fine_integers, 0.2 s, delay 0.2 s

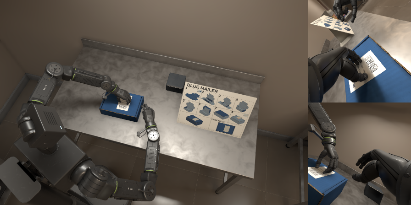R 558 -42 166, 38 72 -58, 49 37 79, 24, tips 13 21 104, 20 58 105, 5 57 105, -8 34 55, -18 33 50. L 547 123 88, -1 1 -100, -45 89 1, 35, tips 12 -15 104, 17 -63 105, 3 -62 105, -10 -64 102, -23 -66 92. Base. Camera 73 -534 1444, 38 32 -87, 64 -77 0
55786,-4217,16568,9902,25127,13845,2381,1266,2108,10446,1995,5753,10478,506,5744,10502,-827,3405,5527,-1788,3326,4989,54707,12258,8783,7323,-30516,-122,3488,1233,-1538,10443,1746,-6340,10499,342,-6233,10455,-1045,-6405,10202,-2288,-6577,9193,0,0,0

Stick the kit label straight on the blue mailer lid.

55909,-4181,16507,9899,25130,13841,2381,1257,2109,10448,1997,5754,10476,504,5700,10509,-829,3408,5539,-1740,3335,4926,54739,12179,9194,7452,-30471,-124,3757,1241,-1528,10445,1807,-6332,10547,343,-6690,10656,-1047,-6390,10199,-2290,-6562,9194,10,-9,-3
